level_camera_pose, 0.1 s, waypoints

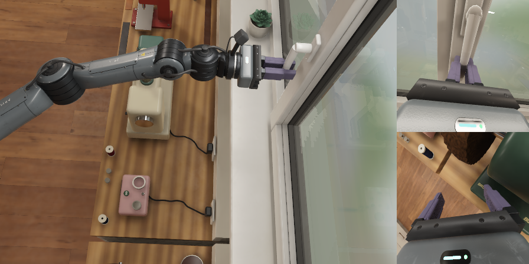R -317 1312 -39, 26 84 47, 70 18 -69, 94. L 262 714 465, 100 -1 -6, -6 -2 -100, 17. Camera 1437, 5 92 38, 100 -6 0
R421828240526584547570518431094 L566679366600499494494498400017

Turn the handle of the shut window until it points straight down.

R421828241526584548570518431094 L565679367600501498498495400045
